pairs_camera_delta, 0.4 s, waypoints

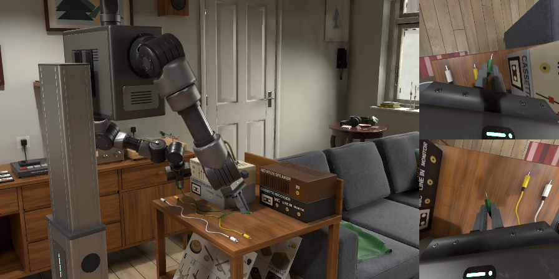R 133 267 1589, 45 89 7, -46 29 -84, 10. L -136 215 1925, 4 76 65, 97 -19 16, 11. Base. Camera 645, -1 -98 -20

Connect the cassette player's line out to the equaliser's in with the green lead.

R: position x=-53 y=-9 z=+49 rotation rx=+5.6 ry=-24.4 rz=-6.6 grip=-10 | L: position x=-17 y=-18 z=+9 rotation rx=+1.3 ry=+26.5 rz=+5.0 grip=-10 | base forward=+0 left=+0 turn_left=+0.0
